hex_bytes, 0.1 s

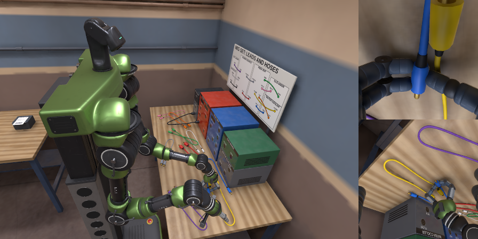R 182 838 483, 17 93 34, -89 0 45, 126, tips 0 -75 145, 12 74 147, -12 74 147. L 231 1059 742, -5 98 -20, 100 4 -4, 11, tips 0 15 127, 12 -13 130, -12 -12 130. Base. Camera 1061, 2 56 83, 100 -4 0

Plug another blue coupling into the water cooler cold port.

800800800800800800000800800800800800800800800800800800800800800800FFF800800800800800800800800800800800800
